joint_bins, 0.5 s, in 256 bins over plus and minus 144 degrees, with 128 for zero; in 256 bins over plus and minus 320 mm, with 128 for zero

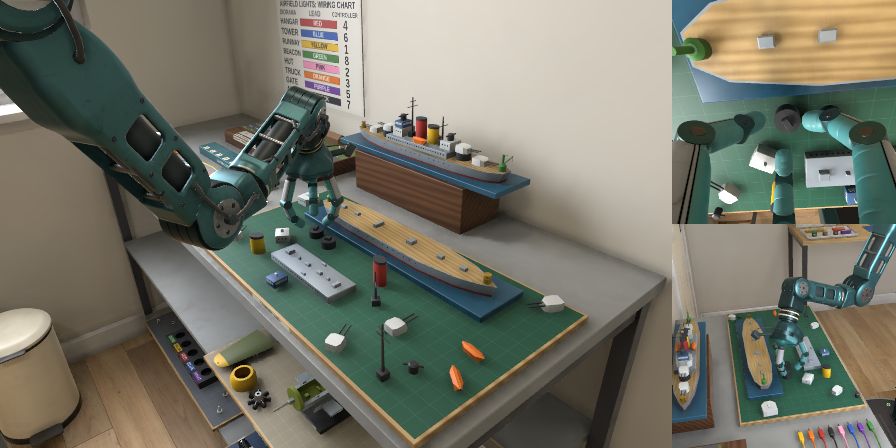R joints -25 25 89 20 -79 151, 510 239 56, 0 0 -100, -56 -83 0, 41, tips 0 -29 152, 25 14 152, -25 14 152. Torso joints 691. Base. Camera 57 -527 491, 49 74 -46, 82 -57 -5

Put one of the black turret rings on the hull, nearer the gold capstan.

128 127 127 125 131 132 71 128 128 128 128 128 128 128 128 128 128 128 128 128
